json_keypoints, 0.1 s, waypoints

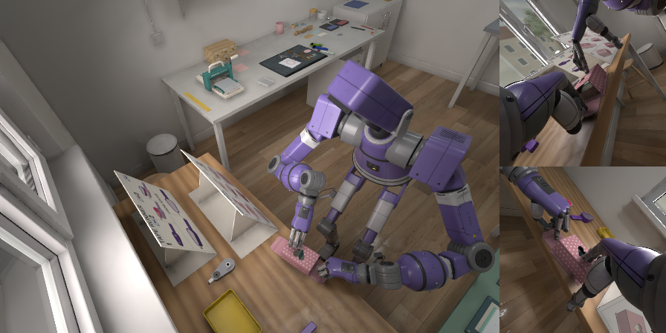R 429 -74 58, 8 -7 -99, 94 35 5, 96, tips 15 -9 124, 21 101 126, 4 103 125, -13 103 121. L 485 55 10, 28 -43 -86, -31 80 -50, 0, tips 21 -44 80, 17 -50 125, 6 -44 74, -10 -40 66. Base. Camera 896 188 1001, -47 -50 -73, -66 74 -9
{"right": {"points": [419.7, -66.0, 177.4, 375.0, -93.9, 55.1, 483.3, -53.9, 61.0], "thumb": [14.9, -8.6, 124.1], "index": [21.1, 101.1, 125.7], "middle": [4.1, 102.9, 125.3], "ring": [-12.8, 102.9, 121.2]}, "left": {"points": [451.8, 107.0, 113.4, 482.3, 63.5, 5.4, 488.5, 47.4, 15.4], "thumb": [21.0, -44.2, 80.2], "index": [16.8, -50.4, 125.2], "middle": [5.9, -43.7, 74.2], "ring": [-9.9, -40.0, 66.3]}, "base": [0.0, 0.0, 0.000]}

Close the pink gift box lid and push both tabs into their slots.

{"right": {"points": [420.9, -65.9, 175.6, 374.8, -93.9, 53.8, 483.3, -53.8, 58.5], "thumb": [14.9, -8.2, 124.1], "index": [21.1, 102.3, 125.3], "middle": [4.1, 102.6, 125.4], "ring": [-12.7, 103.4, 121.3]}, "left": {"points": [452.7, 104.7, 107.4, 482.3, 62.1, -1.2, 488.6, 45.9, 8.7], "thumb": [20.8, -44.0, 80.6], "index": [15.9, -54.9, 125.9], "middle": [5.8, -44.0, 74.2], "ring": [-9.7, -39.9, 67.6]}, "base": [0.1, 0.6, 0.000]}
